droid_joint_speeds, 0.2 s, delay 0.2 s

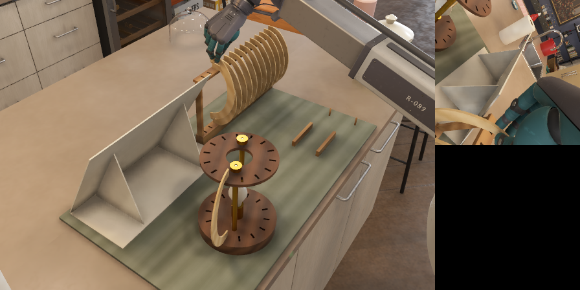R joints 23 107 213 40 -90 -99, 748 -171 1216, 36 -10 -93, 27 96 0, 0, tips 15 40 122, 24 55 121, 6 55 123, -8 29 64, -17 31 57. Torso joints 709. Base. Camera 358 812 1776, 28 -72 -64, -93 -36 -1

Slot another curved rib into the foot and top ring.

[-0.06, 0.10, -0.140, -0.20, 0.21, 0.43, 1.00, 0.000, 0.000, 0.000, 0.000, 0.000, 0.000, 0.000, 0.000, 0.000, 0.000, 0.000, 0.000, 0.000, 0.000, 0.000, 0.000, 0.000, 0.000, 0.00]
